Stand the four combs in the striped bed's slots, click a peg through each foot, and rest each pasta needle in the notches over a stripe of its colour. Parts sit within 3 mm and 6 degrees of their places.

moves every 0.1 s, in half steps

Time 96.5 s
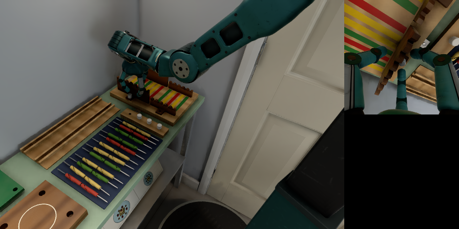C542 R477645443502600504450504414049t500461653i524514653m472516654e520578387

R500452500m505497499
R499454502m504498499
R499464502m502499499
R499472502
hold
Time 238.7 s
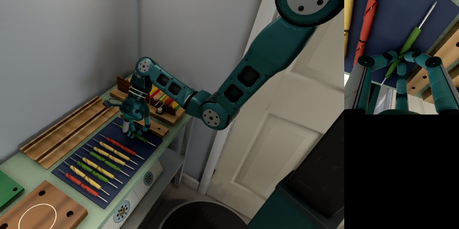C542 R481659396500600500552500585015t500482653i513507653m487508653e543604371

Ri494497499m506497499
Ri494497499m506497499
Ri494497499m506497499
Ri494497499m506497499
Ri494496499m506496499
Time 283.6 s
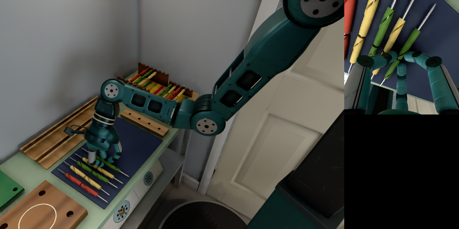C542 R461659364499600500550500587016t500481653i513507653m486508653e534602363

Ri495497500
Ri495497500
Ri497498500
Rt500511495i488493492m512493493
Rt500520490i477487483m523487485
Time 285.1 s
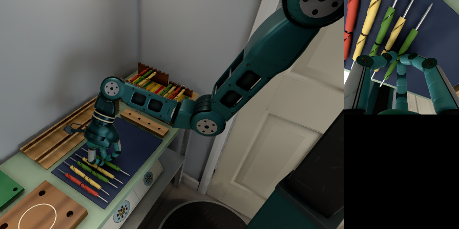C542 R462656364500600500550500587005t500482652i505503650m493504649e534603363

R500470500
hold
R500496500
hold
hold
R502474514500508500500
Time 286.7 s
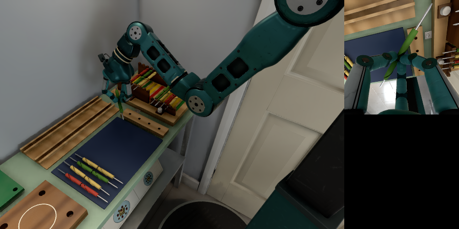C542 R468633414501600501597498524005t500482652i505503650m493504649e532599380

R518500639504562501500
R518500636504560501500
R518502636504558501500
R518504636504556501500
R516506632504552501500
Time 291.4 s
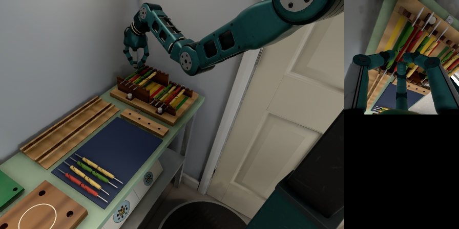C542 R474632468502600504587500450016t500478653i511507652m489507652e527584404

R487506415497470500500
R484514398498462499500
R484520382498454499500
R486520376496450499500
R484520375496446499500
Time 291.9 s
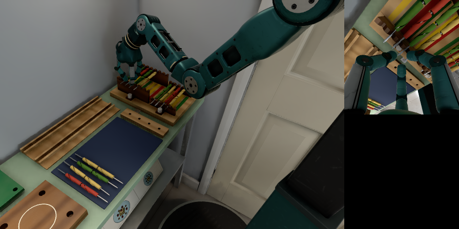C542 R471635441501600504598499483022t500481653i517510652m484509652e531595389

R482522378496444499500
R480522374496444499500
R480520370496442499500
R480522367496442499500
R482522371497442500500
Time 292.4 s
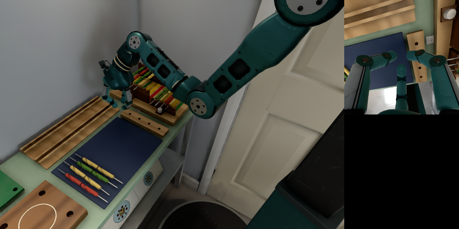C542 R466641409501600502595498533022t500481653i517510652m484509652e534600376

R482522374497442500500
R482520378497444500500
R480518377496446499500
R479518379496450499500
R481518386497456500500
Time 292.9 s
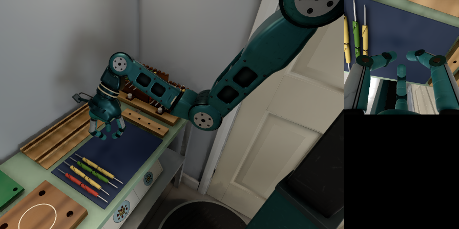C542 R461646377501600501568499573022t500481653i517510652m484509652e534602367

R483518397497462500500
R488520423497472500500
R491520448499482502500
R496514475499492502500
R499506492
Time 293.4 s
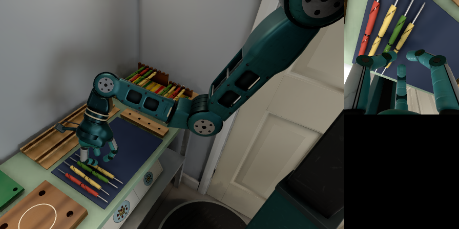C542 R459650359500600501550500587022t500481653i517510652m484509652e532602362

hold
hold
R500520500
R498540499
R500544497
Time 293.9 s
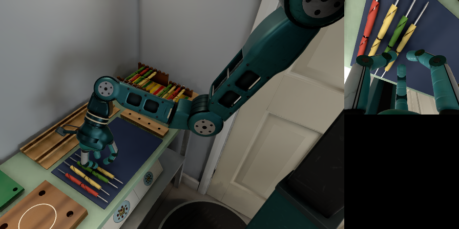C542 R459653358500600500550500587022t500481653i517510652m484509652e532602362

R501534498500500500500
R503522502
R504512505
R504506505t500499500
hold
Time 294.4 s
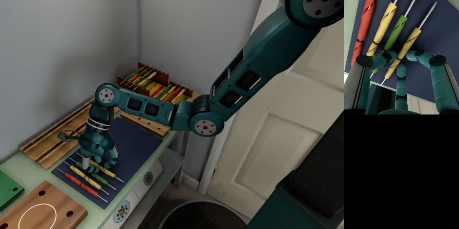C542 R459659359499600500550501587022t500481652i517510652m484509652e532602362

hold
hold
Rt500504500i497498500m503498500
hold
Rt500504500
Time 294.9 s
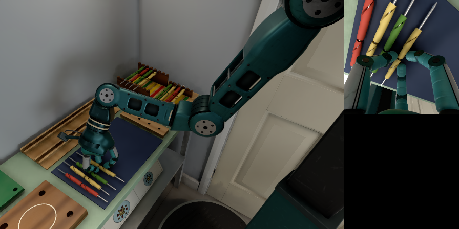C542 R459659359499600500550501587018t500482652i515509652m485509652e533602362

Rt500499500i496498500m504498500
hold
Ri496498500m504498500
Ri496498500m504498500
Ri496498500m504498500
Ri496497500m504498500
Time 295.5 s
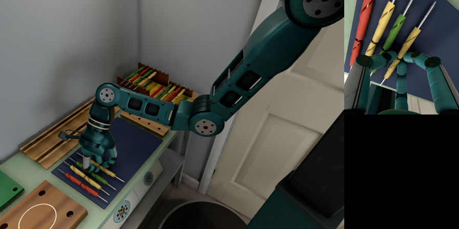C542 R459659359500600500550500587013t500481653i511506653m489506653e533602362

Ri495497500m505497500
Ri495497500
Ri495497500m505497500
Rt500506498i494496496m506496496
Rt500516492i483490487m517490487
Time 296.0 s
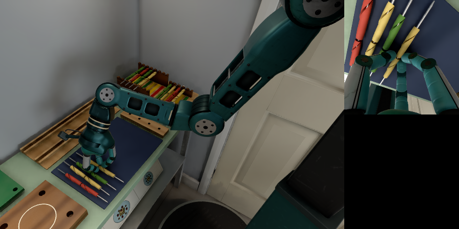C542 R459659359499600500550500587008t500479653i507504653m493504653e533602362

Rt500525487i473484477m527484477
Rt500526485i471483475m529484475
R503504500
R503500500i472484476
R502492501
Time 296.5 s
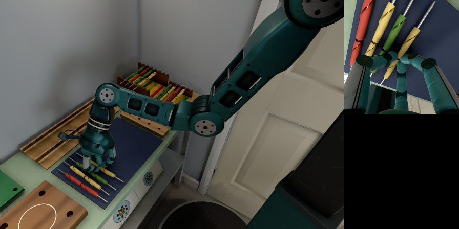C542 R459659359500600500550500587004t500482652i505503651m495503651e533602362

R502484501
R500472500
R500466500
R500470500
hold
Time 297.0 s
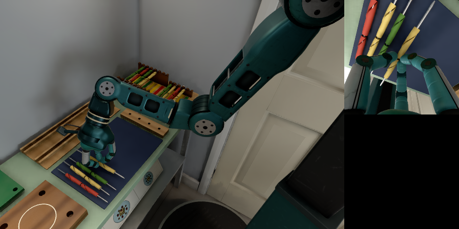C542 R459653359500600500550500587003t500482652i505503651m495503651e533602362

R500496500
hold
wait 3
R498500499
hold
R498500499
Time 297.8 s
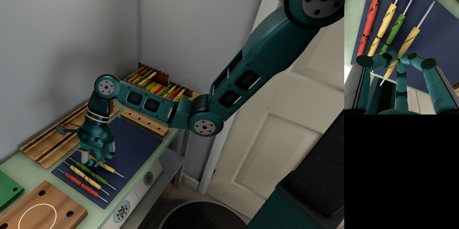C542 R459652359500600500550500587003t500482652i505503651m495503651e532602362

hold
hold
R502476511500506500500
R504450528500514500500
R506428552500526500500
R507424570500534500500
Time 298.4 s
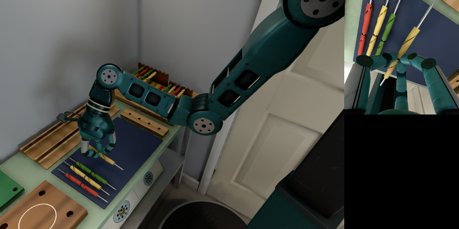C542 R459644364500600500558500582003t500482652i505503651m495503651e532602364

R508434596500542500500
R509454614501548498500
R513476625500552497500
R518492629501554498500
R516500632500554500500
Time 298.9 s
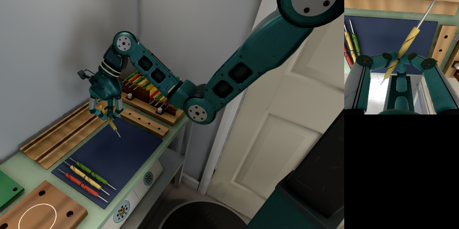C542 R462633393500600499586500551003t500482652i505503651m495503651e531600373

R513500632502556501500
R511498631503556500500
R510498630503556500500
R510498630503556500500
R512500630502554501500
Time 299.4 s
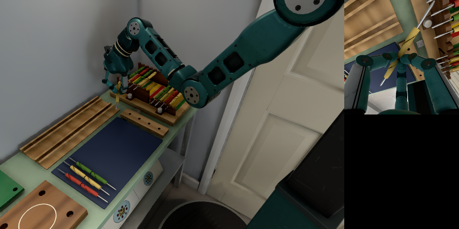C542 R465633423500600499600500508003t500482652i505503651m495503651e529596385

R514502631502552501500
R514502631502552501500
R514502634501550498500
R514506628503544500500
R511518608503534500500
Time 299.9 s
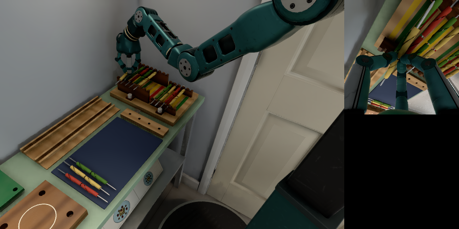C542 R469634460500600499592499460003t500482651i505503651m495503651e525585402

R507530580503526500500
R502536544
R499536514502506501500
R497524498
hold
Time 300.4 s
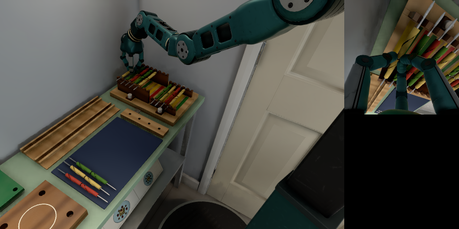C542 R470641471500600499586500448003t500482651i505503651m495503651e523578409

R501506496
hold
Rt500520489i476486480m524486480
Rt500493500i505503501m495503501
Rt500490499
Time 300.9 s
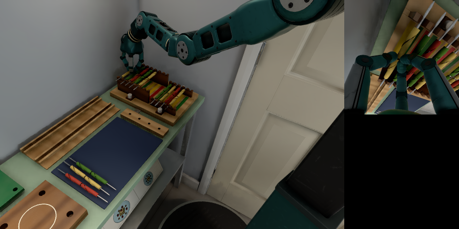C542 R470641471500600500586500448004t500481651i505503651m494503651e523578409

R501506496t500488499
Rt500494500i507504503m495503502
Rt500503501i511506505m492504504
Rt500507501i514508506m490506505
Ri515509506m489506505
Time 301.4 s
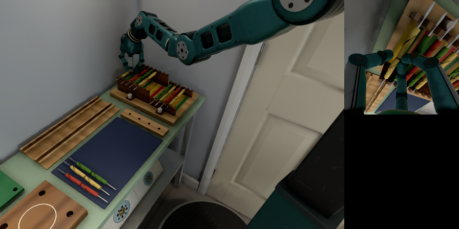C542 R469641471499600500586501448013t500474651i508504651m492505651e523578409

Rt500503500i515509506m488507505
Ri515509506m489507505
Ri513507505
hold
hold
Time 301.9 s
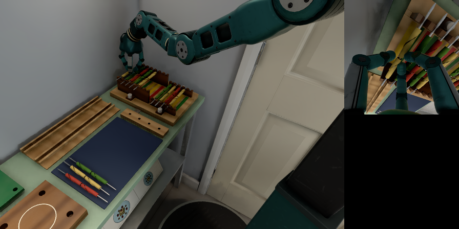C542 R469641472499600500586501448017t500478651i512507653m487507653e523578409

R508506493
R508500493
R506490495
R506478495
R506468495i491495496m509495495
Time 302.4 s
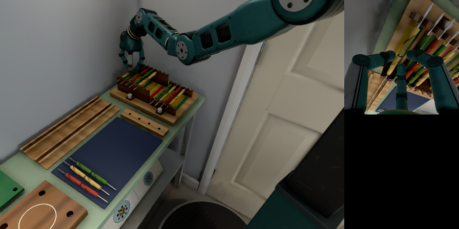C542 R469639472499600500586500449024t500478651i517510655m483510656e523578409

R504462495i485491494m514492493
R501472498t500499500
R497488498t500499501
hold
Rt500499501
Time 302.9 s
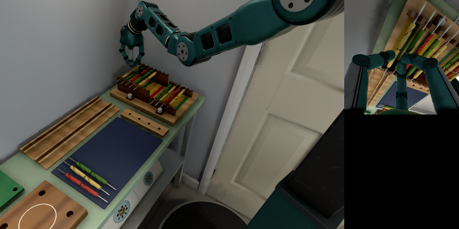C542 R470633471500600500586500449009t500477652i507504651m493504650e524578408

R501500496500498500500t500503500i510506501m490506502
R498498473500490500500
R492498444500482500500t500503500
R489506412500472500500
R486514389500464500500
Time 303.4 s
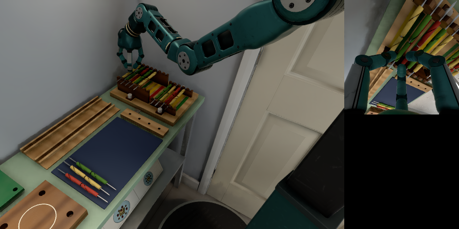C542 R468633461500600500591500459022t500480652i516509652m484510652e525584402

R484520375500454500500
R484520372500450500500
R483520370498446499500
R483520367498444499500
R483522367498442499500
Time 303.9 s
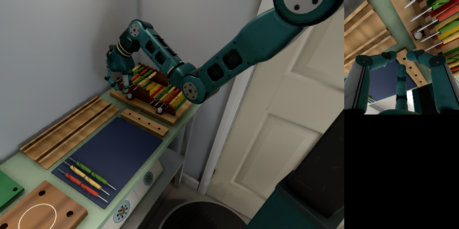C542 R464637428500600501600500502022t500480653i517510652m483510652e530596385

R481524366498442499500
R481524366497442500500
R482522364497442500500
R482522364497444500500
R483520367498446499500
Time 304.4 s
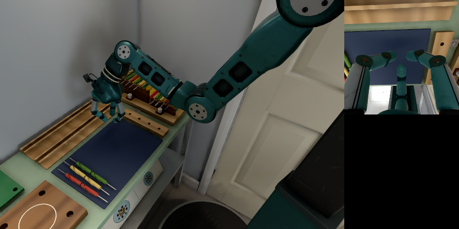C542 R460643393500600501586500551022t500480653i517510652m483510652e532601372

R483520370498446499500
R483522370499448502500
R484520378499454502500
R484520392498462499500
R487520418498472499500
